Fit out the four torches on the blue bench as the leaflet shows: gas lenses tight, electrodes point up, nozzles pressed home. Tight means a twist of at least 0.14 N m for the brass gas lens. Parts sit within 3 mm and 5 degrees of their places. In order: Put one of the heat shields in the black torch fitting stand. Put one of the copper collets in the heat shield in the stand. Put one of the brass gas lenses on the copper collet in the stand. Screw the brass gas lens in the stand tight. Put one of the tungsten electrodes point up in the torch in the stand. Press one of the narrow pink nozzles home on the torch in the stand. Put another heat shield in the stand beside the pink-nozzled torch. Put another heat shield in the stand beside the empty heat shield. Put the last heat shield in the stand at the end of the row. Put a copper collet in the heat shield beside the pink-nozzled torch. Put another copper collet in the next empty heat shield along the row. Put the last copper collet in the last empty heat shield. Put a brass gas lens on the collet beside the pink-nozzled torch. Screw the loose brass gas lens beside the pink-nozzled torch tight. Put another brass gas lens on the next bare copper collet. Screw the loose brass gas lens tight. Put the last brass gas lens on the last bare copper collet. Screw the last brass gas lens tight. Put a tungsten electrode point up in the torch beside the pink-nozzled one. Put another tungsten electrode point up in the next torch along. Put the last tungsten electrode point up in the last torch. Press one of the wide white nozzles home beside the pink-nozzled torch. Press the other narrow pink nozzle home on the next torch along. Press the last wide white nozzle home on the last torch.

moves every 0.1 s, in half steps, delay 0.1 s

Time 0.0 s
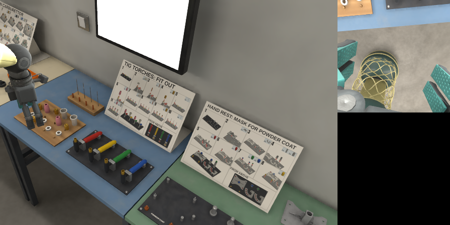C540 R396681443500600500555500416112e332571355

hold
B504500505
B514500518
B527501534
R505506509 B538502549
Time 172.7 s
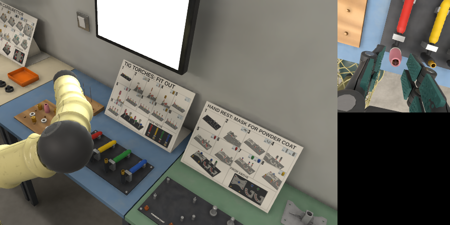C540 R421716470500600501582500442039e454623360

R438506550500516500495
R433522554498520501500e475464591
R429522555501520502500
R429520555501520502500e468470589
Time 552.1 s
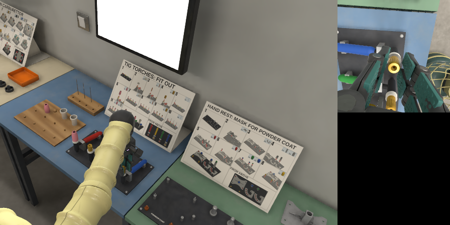C540 R477728430501600499429500429024e455658313

R500498500500440500500
R500498500500450500500
R498498501500474500500
hold
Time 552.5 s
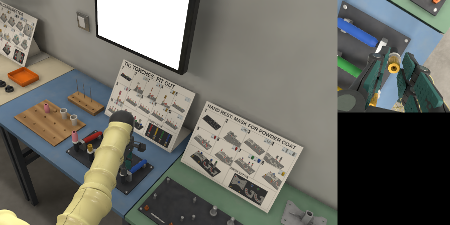C540 R477728430501600500462500408024e455659313

hold
hold
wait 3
R497500499500500500476
hold
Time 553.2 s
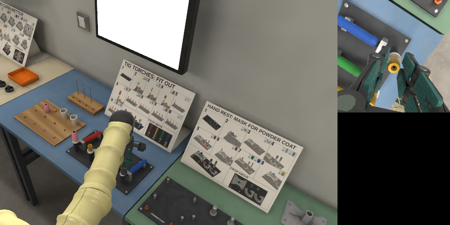C540 R477728430501600500462500407024e455660313

hold
hold
R498498501
hold
hold
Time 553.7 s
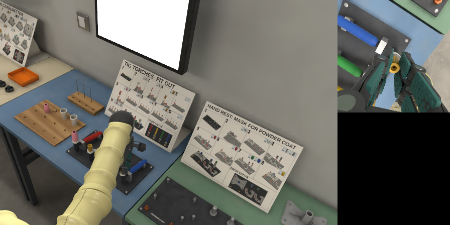C540 R477728430501600500462500407014e455660312

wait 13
R498498501500510500500
R498498501500532500500
R498498501500552500500
R498498501500558500500
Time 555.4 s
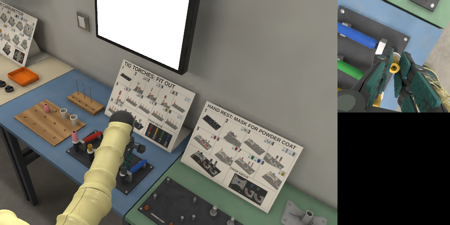C540 R477728430501600500447500415014e455659313

R498498501500558500500
R498498501500560500500
R498498501500560500500
R498498501500558500500
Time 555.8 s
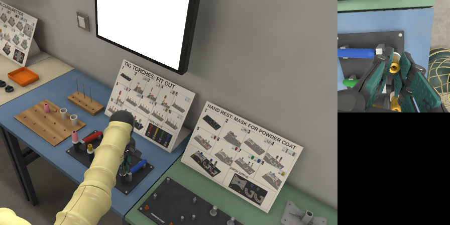C540 R477728430501600499415500447014e455658313

R498498501500558500500
R498498501500550500500
R498498501500528500500
hold
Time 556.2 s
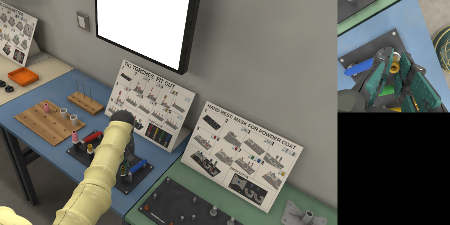C540 R477728430501600499401500483014e455656314

hold
R498498501500500500515e506522498
R498498501500500500510
hold
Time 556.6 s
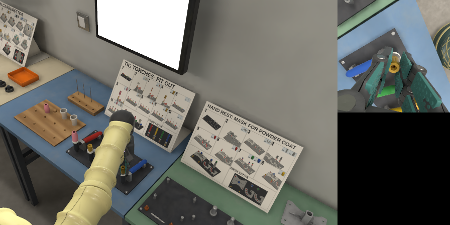C540 R477728430501600499401500485023e455658313

hold
hold
hold
hold
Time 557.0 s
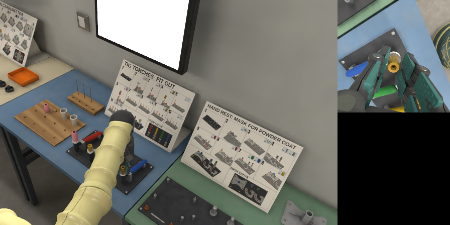C540 R477728430501600499401500485024e455659313

hold
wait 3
R500500500500500500476
hold
hold
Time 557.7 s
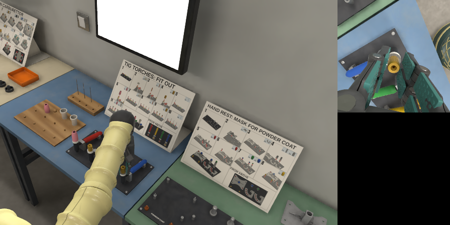C540 R477728430500600499401500485023e455659313

R498498501
hold
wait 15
R498498501500500500514
R498498501500500500509
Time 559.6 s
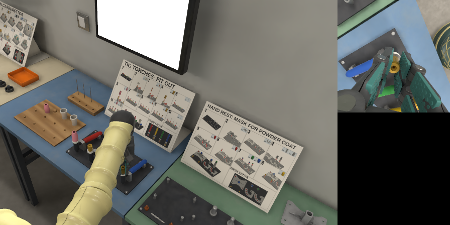C540 R477728430500600499401500485014e455659313

hold
hold
hold
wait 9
R498500501500490500500
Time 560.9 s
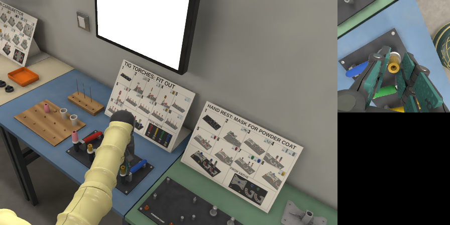C540 R477728430500600499401500485023e455659313

R498500501500466500500
R500498500500448500500
R500498500500440500500
R498500501500440500500
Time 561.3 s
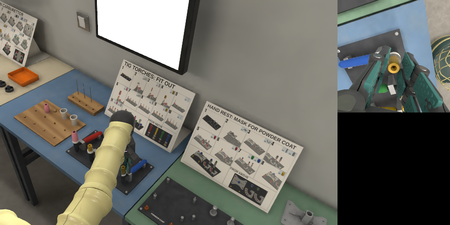C540 R477728430501600499409500458023e455660313

R498500501498440501500
R498500501498440501500
R498498501501440502500
R498498501501440502500
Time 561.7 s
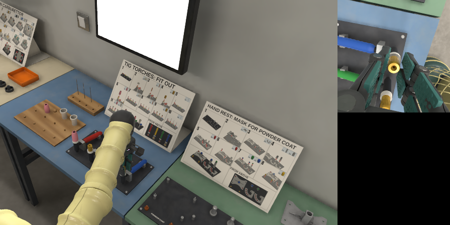C540 R477728430500600499438499421023e456660313

R500500500500440500500
R498500501500440500500
R498498501500440500500
R500498500500438500500
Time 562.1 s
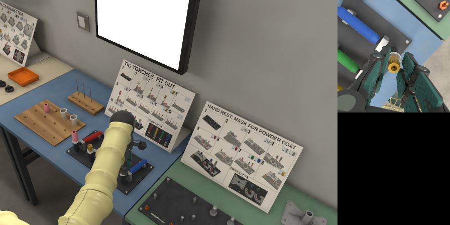C540 R477728430500600499480499402023e456662313

R498500501498438501500
R498500501498440501500
R498498501500440500500
R498498501501440502500
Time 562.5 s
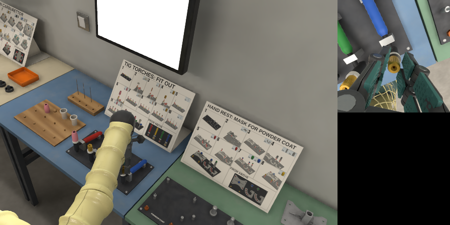C540 R477728430500600499526499404023e456662313

R500498500501440502500
R501500502500440500500
R498500501500440500500
R498498501498440501500
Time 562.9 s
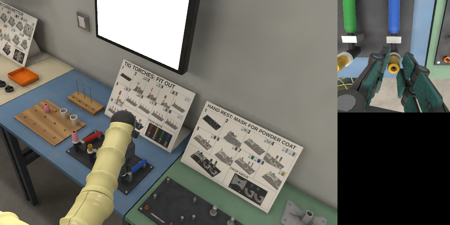C540 R477728430500600499567499426023e456663313

R498498501500440500500
R498498501500440500500
R499500498500440500500
R500500500500440500500
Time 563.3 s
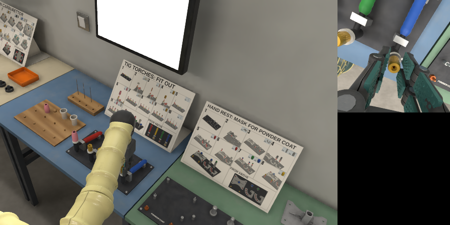C540 R477728430500600499593500464023e456663313

R499498503500440500500
R498498501498440501500
R498500501498448501500
R498500501500472500500
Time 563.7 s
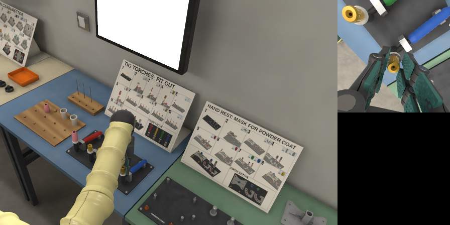C540 R477728430500600498600500508023e457664313

hold
R498498501
hold
hold
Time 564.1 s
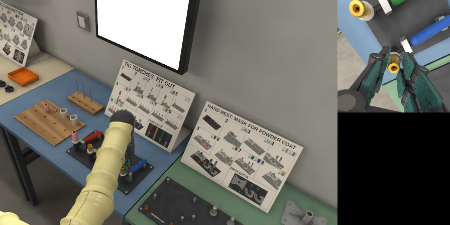C540 R477728430500600498599500516023e457664313

hold
hold
R498500501500500500477
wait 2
R498498501
